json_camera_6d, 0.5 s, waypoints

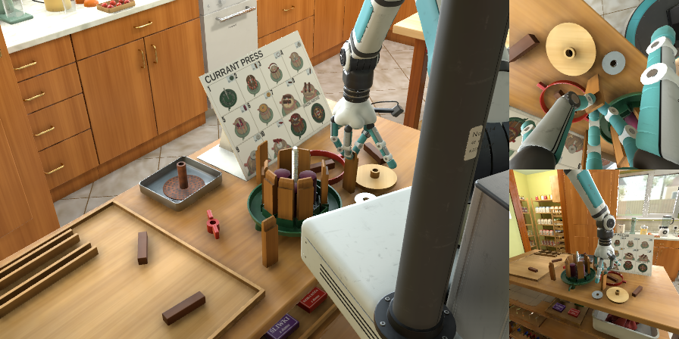R 239 -44 1353, 3 83 56, -87 29 -39, 6, tips 0 -10 147, 109 -36 133, 6 9 147, -7 9 146, -108 -35 134. Base. Camera 847, -3 -83 -56
{"arm": {"position": [0.239, -0.044, 1.353], "rotation": [0.486, 0.479, -0.731, -0.874, 0.291, -0.390], "gripper": 0.006, "thumb": [0.000, -0.010, 0.147], "index": [0.109, -0.036, 0.133], "middle": [0.006, 0.009, 0.147], "ring": [-0.007, 0.009, 0.146], "little": [-0.108, -0.035, 0.134]}, "base": [0.000, 0.000, 0.000]}

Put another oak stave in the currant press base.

{"arm": {"position": [0.236, -0.065, 1.336], "rotation": [0.489, 0.477, -0.730, -0.872, 0.293, -0.393], "gripper": 0.000, "thumb": [0.000, 0.007, 0.136], "index": [0.100, -0.033, 0.140], "middle": [-0.001, -0.003, 0.138], "ring": [0.001, -0.002, 0.138], "little": [-0.101, -0.033, 0.139]}, "base": [0.000, 0.000, 0.000]}
